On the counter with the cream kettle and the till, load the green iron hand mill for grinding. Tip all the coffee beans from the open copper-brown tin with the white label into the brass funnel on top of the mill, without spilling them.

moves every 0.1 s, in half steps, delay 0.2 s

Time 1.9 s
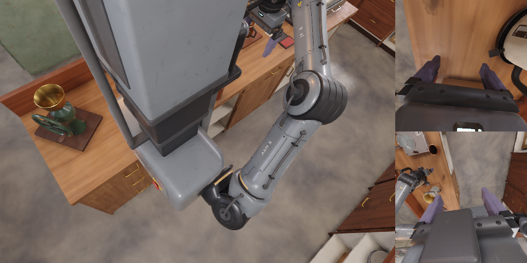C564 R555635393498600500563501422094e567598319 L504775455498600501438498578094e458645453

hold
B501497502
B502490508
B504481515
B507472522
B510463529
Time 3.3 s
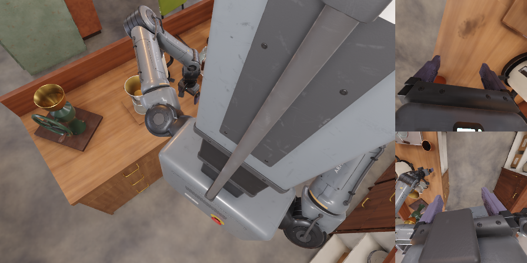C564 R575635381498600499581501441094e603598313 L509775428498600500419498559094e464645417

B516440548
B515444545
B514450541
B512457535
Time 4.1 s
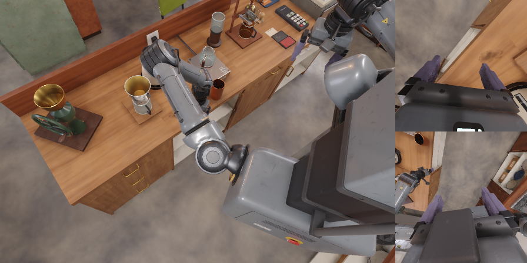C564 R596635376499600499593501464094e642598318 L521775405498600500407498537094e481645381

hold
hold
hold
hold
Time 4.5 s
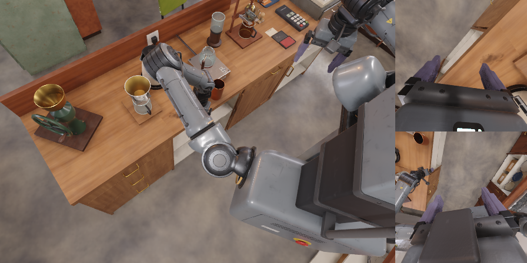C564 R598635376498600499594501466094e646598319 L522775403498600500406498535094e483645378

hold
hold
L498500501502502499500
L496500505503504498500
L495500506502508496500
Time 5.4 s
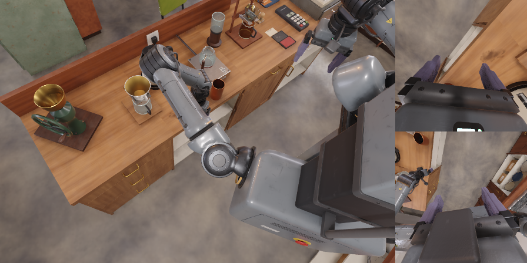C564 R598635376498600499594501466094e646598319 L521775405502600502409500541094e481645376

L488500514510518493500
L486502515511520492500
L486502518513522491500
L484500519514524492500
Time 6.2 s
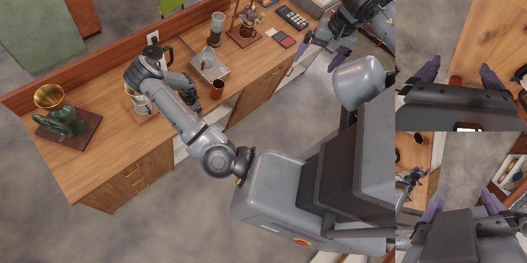C564 R598635376498600499594501466094e646598319 L514775412516597517427500568094e469648367

L484504519526530496500
L483506517529530499500
L485506516530530501500e470532462
L487506517531532502500e466540456
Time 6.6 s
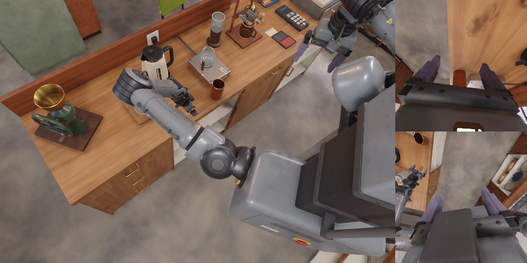C564 R598635376498600499594501466094e646598319 L511776417525592531444488582094e461653359

L491508514535532504500e469544453
L491508514537530507500e475542459
L494510512537530510500e476548460
L496508515539528514500
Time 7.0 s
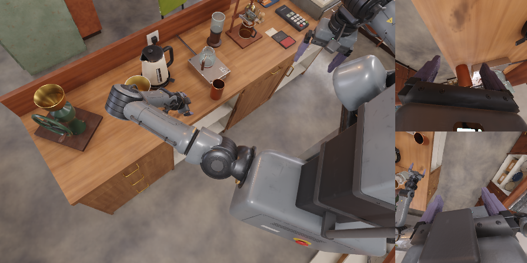C564 R598635376498600499594501466094e646598319 L507778420533581548468462587094e453663348

L498510514539526516500e486554461
L501510512540526521500e493554466
L505508514541524522500e496554471
L509506516540522525500e498558467
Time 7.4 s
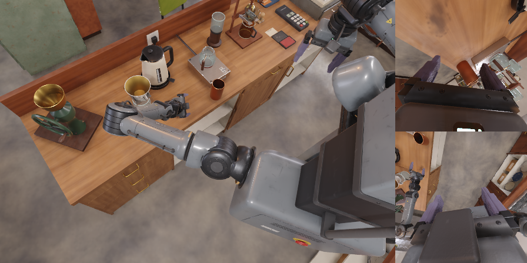C564 R598635376498600499594501466094e646598319 L507780423535571561489438578094e450672341

L509508513538520529500e502562469
L511508515538516532500e508560477
L513506515536514536500e512560479
L518504514534514537500e516562478
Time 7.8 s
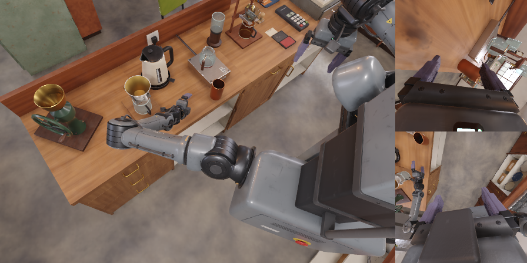C564 R598635376498600499594501466094e646598319 L508782427533557575515418555094e450684335

L520508510531512537500e519560482
L523506511530510538500
L528504512528508539500
L530504511524506540500
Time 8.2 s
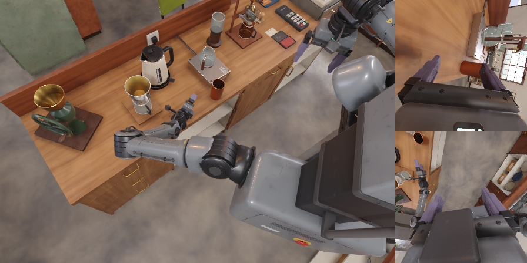C564 R598635376498600499594501466094e646597319 L512783430527545585543415531094e453698330

L531504509521506539500
L533504508520506538500
L536502506517504537500
L540502504515504538500
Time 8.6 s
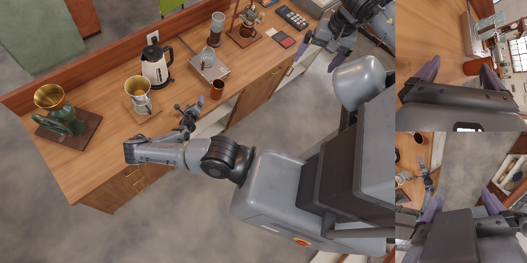C564 R598635376498600499594501466094e646598319 L519784432520536591568428514094e459710328

L540500504514504537500
L540500504512502533500
L541500502509502533500
L541498502508504531500
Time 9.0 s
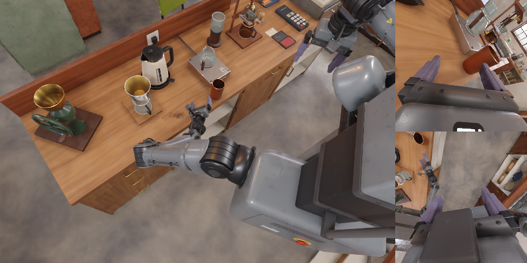C564 R598635376498600499594501466094e646598319 L527784433513530595586449504094e467720329

L538496502507504530500
L537496500505502528500
L537496500503502525500
L536496499504502522500
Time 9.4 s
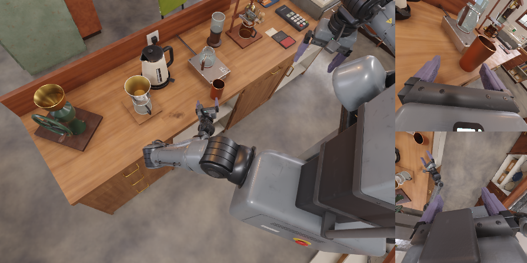C564 R598635376498600499594501466094e646598319 L536783434509527596596471500094e475727330

L530494501504502519500
L529496499503502518500
L524496500502502516500
L522496499501502514500
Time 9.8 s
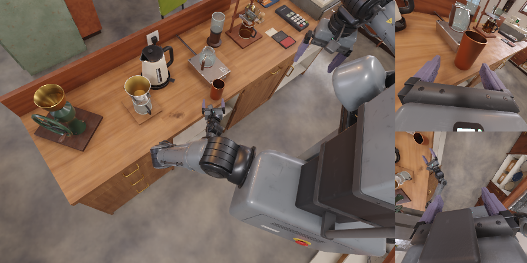C564 R598635376498600499594501466094e646598319 L544782434505525597599489497094e483732332

L519496499501500512500
L514498499501500509500
L512498499
L506498501500500503500
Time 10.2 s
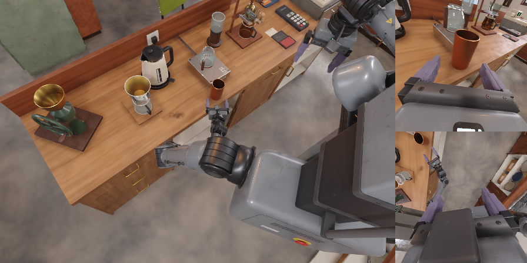C564 R598635376498600499594501466094e646598319 L548781433504525597600498497094e486734333

hold
hold
hold
L500502507503500500500
L501504514
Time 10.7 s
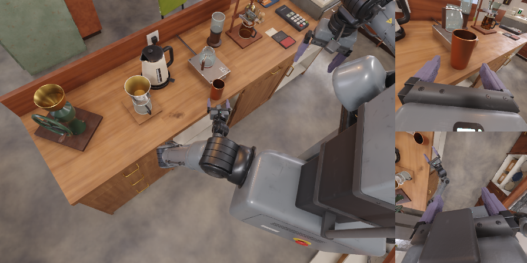C564 R598635376498600499594501466094e646598319 L549781434503525597600500497094e487735333

L501504522503500500500
L499506530504500499500
L500510534504500499500
L501510536504500499500
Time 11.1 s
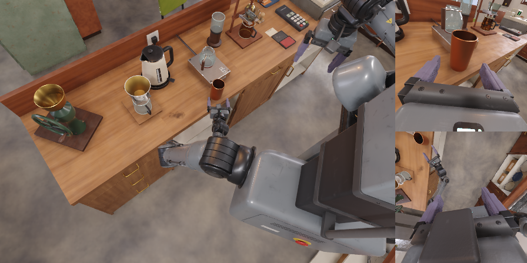C564 R598635376498600499594501466094e646598319 L549781436503523597600500497094e489735334

L501510536506502501500
L500508537506500501500
L501508536506500501500
L503508538504500499500
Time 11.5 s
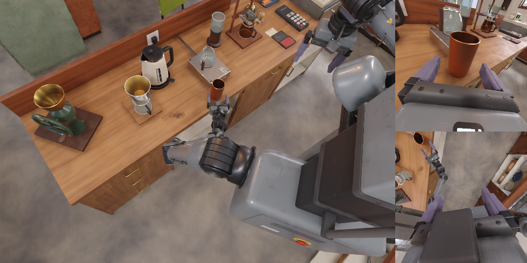C564 R598635376498600499594501466094e646598319 L549784446504519598600500496094e495737338

L501510536504500499500
L501508536506500501500
L501508532506500501500
L499506530504500499500
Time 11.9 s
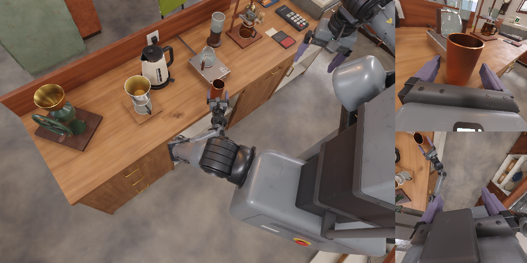C564 R598635376498600499594501466094e646598319 L550785453504515599600500496094e500737341

L500506524
L502506516502500499500
L501504509
hold
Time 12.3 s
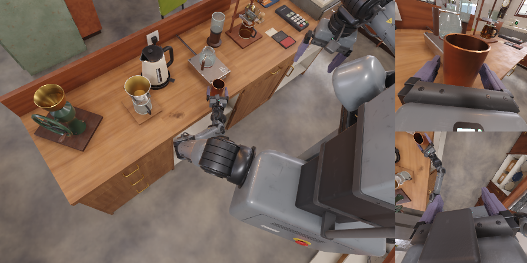C564 R598635376498600499594501466094e646598319 L550787460504512599600500496094e506738345

hold
L499500498501500502494
hold
hold
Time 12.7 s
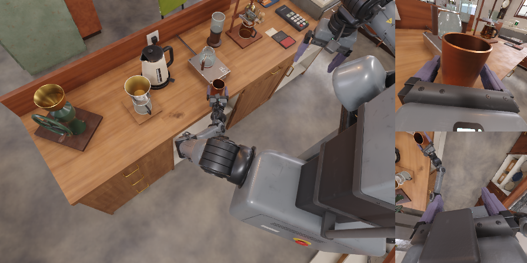C564 R598635376498600499594501466094e646598319 L550787461504511599600500496094e507738345

hold
L500500500500500500494
L500500500500500500494
L500500500500500500494
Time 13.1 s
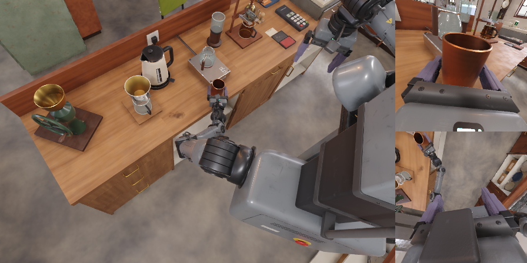C564 R598635376498600499594501466094e646598319 L550787461504511599600500496088e507738345

L500500500500500500494
L500500500500500500494
L500500500500500500494
hold
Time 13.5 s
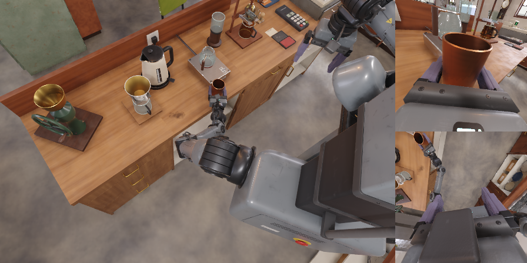C564 R598635376498600499594501466094e646598319 L550787461504511599600500496076e507738345

hold
L500500500500500500494
hold
hold
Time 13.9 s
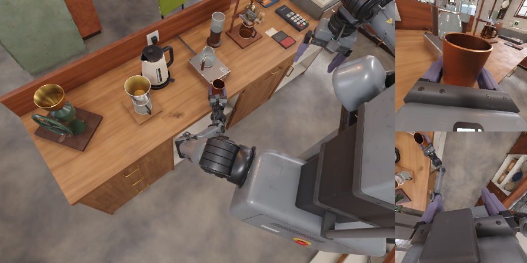C564 R598635376498600499594501466094e646598319 L550787461504511599600500496075e507738345

L502486499
L502470499
L500452500
L498440501500500500500
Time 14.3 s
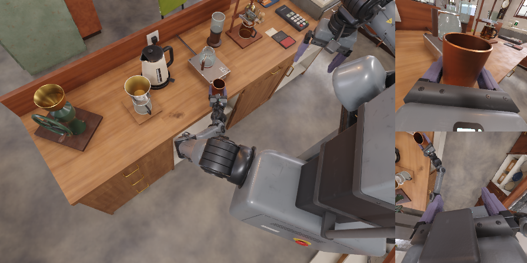C564 R598635376498600499594501466094e646598319 L550785460504511599600500496074e506738345

L497432500
L495428496
L490426497
L486426501
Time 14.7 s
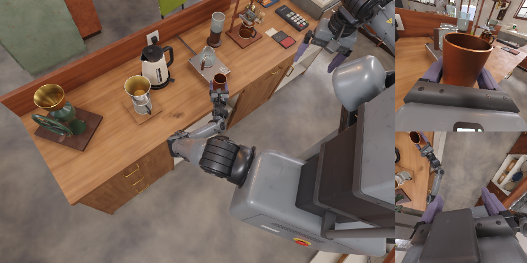C564 R598635376498600499594501466094e646598319 L550770460504511599600500496074e496734345

L481426501500498500500
L478428501500496500500
L471430501502496499500
L466432500502496499500
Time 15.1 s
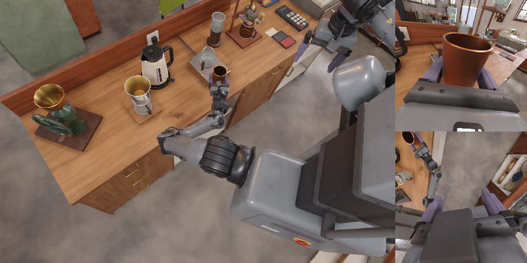C564 R598635376498600499594501466094e646598319 L546756459502512599600500497074e489730346

L460434499500494500500
L458438500500492500500
L457440502501492502500
L454442501501492502500
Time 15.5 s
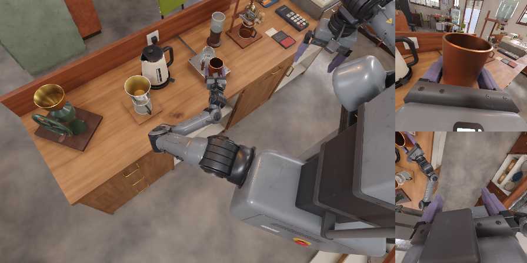C564 R598635376498600499594501466094e646598319 L537739459498512599600500502074e478722346

L448444500500492500500
L444448498502492499500
L438456496502490499500
L434462494500488500500
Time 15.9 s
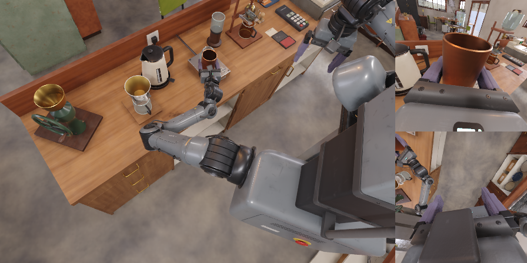C564 R598635376498600499594501466094e646598319 L528728459492511599600500508074e473716346

L433466492500488500500
L430468492500488500500
L429470490500488500500
L429472490500488500500
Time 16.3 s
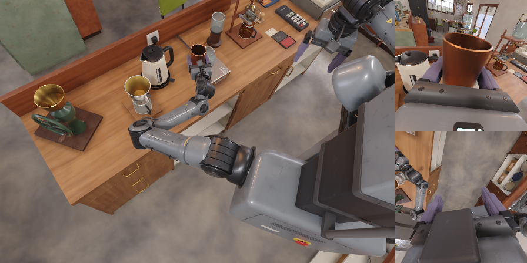C564 R598635376498600499594501466094e646598319 L513720458484511598599500516074e464706344

L427476488500488500500
L426478489500488500500
L427478488500488500500
L427478488500486500500
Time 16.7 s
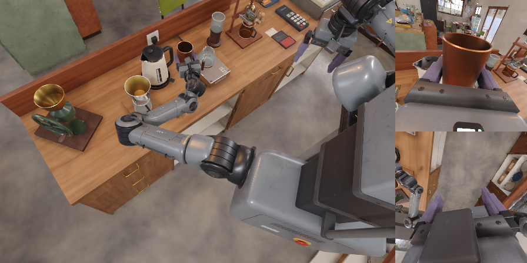C564 R598635376498600499594501466094e646598319 L497715455476511596597500525074e455692342

L429480487500486500500e501342529
L428482485498488501500e512350521
L422482485500486500500e514390502
L421486483500484500500
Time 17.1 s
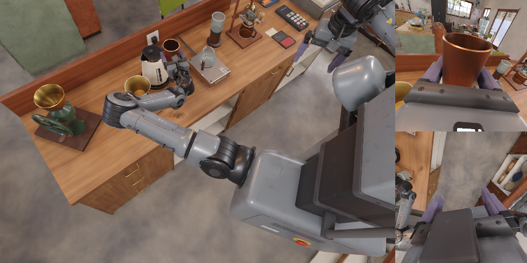C564 R598635376498600499594501466094e646598319 L481710452467511594594500533074e452663345

L421488483500486500500
L421488486500486500500
L422494485500486500500
L426500482500486500500
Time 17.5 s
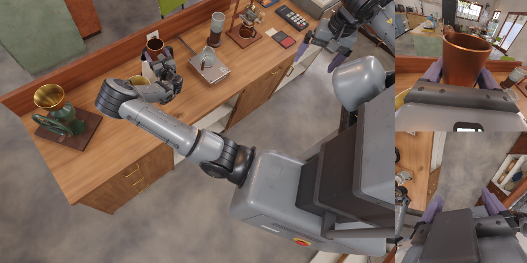C564 R598635376498600499594501466094e646598319 L463707449457511590590500543074e454644343

L426500482500484497500
L427498484500484497500
L426498482502486496500
L426498482504486495500
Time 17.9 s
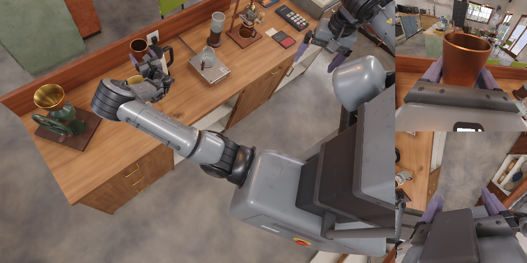C564 R598635376498600499594501466094e646598319 L446707445447511584585498553074e453639339

L426498482504484495500
L427498481505484494500
L426498479505484494500
L424496481505486494500
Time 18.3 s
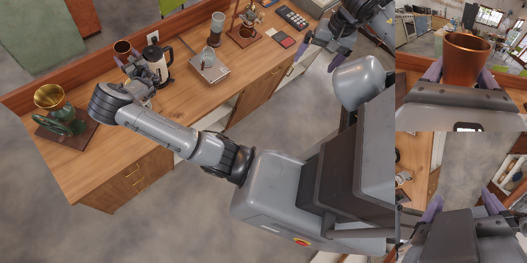C564 R598635376498600499594501466094e646598319 L430707441439511578578494562074e452638335

L424496483507486493500
L424496483509484491500
L427498481509484491500
L426500479510484493500
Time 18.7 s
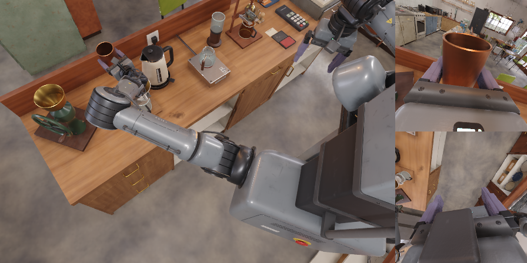C564 R598635376498600499594501466094e646598319 L413706437431511571570486570074e451638332

L425502478511486492500
L426502477515486489500
L428502475516484488500
L429500477518484487500
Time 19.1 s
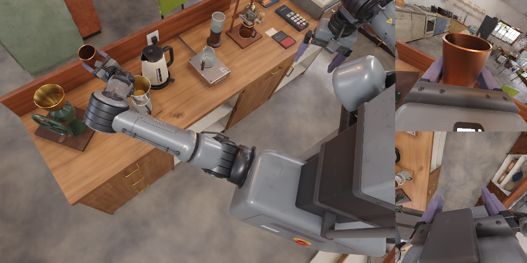C564 R598635376498600499594501466094e646598319 L396706432424510564560475576074e450640330

L433498479522486486500
L438498478522486486500
L444498481521488488500
L451498486520490490500
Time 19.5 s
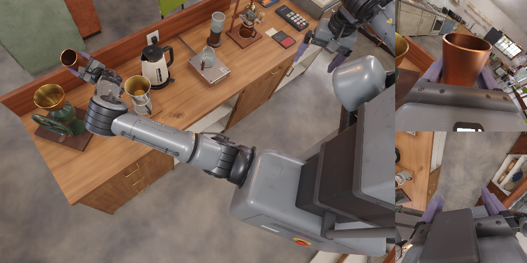C564 R598635376498600499594501466094e646598319 L379707427417509555546456577074e448645329

L460498489517492493500
L473498490511494495500
L485500493505496496500
hold
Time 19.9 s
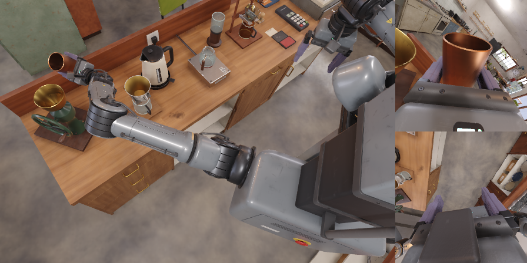C564 R598635376498600499594501466094e646598319 L371707424415508552539444573074e448647329

hold
hold
hold
hold
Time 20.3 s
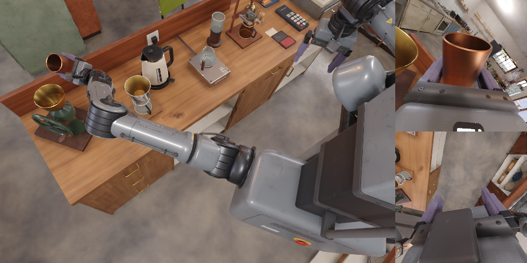C564 R598635376498600499594501466094e646598319 L369707424414508551538443573074e448648329

L498498497506500498500
L495500494513500493500
L495502489517500493500
L493504487519500492500
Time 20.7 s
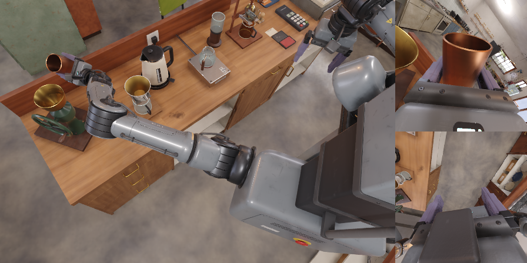C564 R598635376498600499594501466094e646598319 L369707423414508551536439570074e448648329

L495502489520500490500
L495500489520500490500
L493500490520500490500
L493498490520500490500
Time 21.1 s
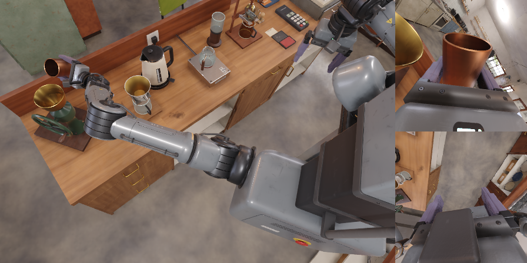C564 R598635376498600499594501466094e646598319 L368708421415506552532428561074e447648328

L493496490520500490500
L496496491520500490500
L496498491519500492500
L497498492517500493500
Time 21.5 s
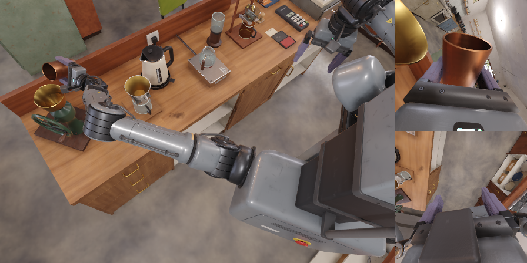C564 R598635376498600499594501466094e646598319 L367707419415505553526417549074e447648327

L495496494515500494500
L496496495514500492500
L496498495514500492500
L496498495513500493500
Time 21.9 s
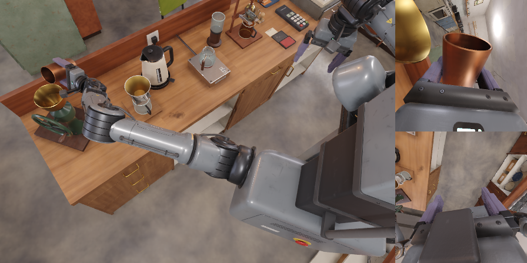C564 R598635376498600499594501466094e646598319 L366707417416503553521410538074e447648325

L496498495514500495500
L498498497514500495500
L500500497511500495500
L500500497509500496500
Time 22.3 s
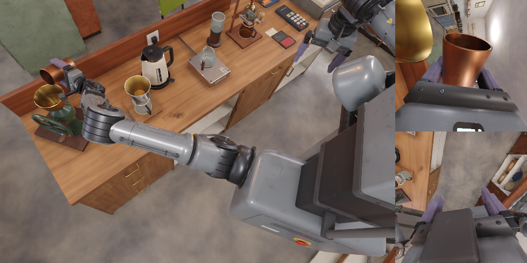C564 R598635376498600499594501466094e646598319 L365707416416502554516406529074e447648325

L498498497508500497500
L497498500508500497500
L497498500508500497500
L499500498506500495500
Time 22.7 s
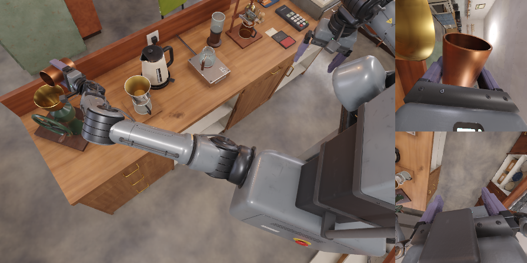C564 R598635376498600499594501466094e646598319 L365707416416501554513403522074e446648324

L499498498506500495500
L499498498508500497500
L499498498508500497500
L499500498506500498500
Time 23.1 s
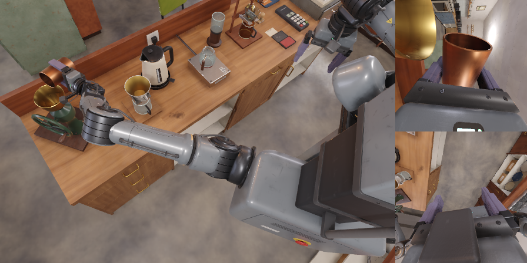C564 R598635376498600499594501466094e646598319 L365707415416501554510402517074e446648324

hold
hold
L500498500
hold
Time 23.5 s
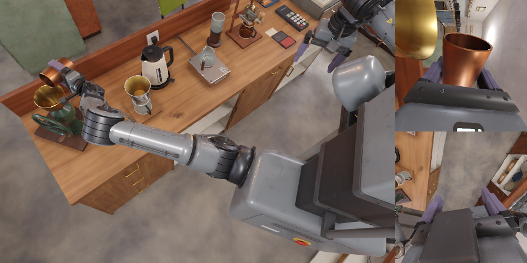C564 R598635376498600499594501466094e646598319 L365707415416500554509401513074e446649324

hold
hold
hold
hold
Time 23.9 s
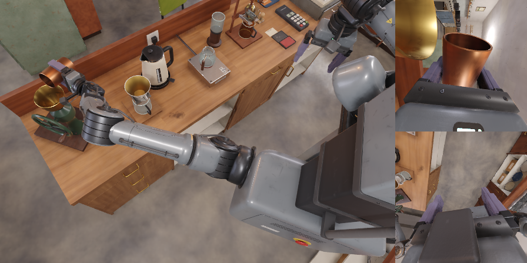C564 R598635376498600499594501466094e646598319 L365707415416500554509401514074e446649324

hold
hold
hold
L500500500503500498500
